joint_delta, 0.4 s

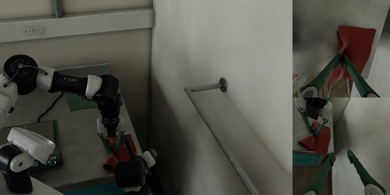R joints 82 20 -61 135 39 -106 -27, 596 -77 1001, 78 22 -58, 59 -58 57, 43. L joints 146 8 -117 79 -71 25 20, 641 110 902, -1 1 -100, 63 -77 -2, 3. Torso joints 327. Camera -129 -471 1878, 70 39 -59, 49 -87 2

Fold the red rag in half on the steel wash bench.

R499500501500501500499500 L516487491481478531461502
